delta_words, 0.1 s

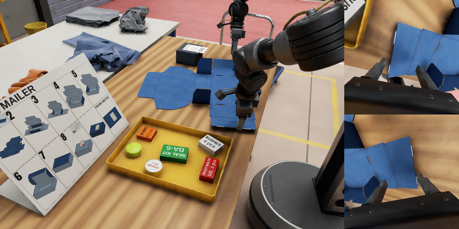R 317 572 1293, -4 95 -30, 14 31 94, 80. L 241 580 761, 4 96 29, 13 -29 95, 80. Base. Camera 635, 0 60 80, 100 0 0

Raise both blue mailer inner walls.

R left 5 down 11 away 3 tipaway 12 tipright 2 L left 2 down 5 away 3 tipnear 11 tipleft 1
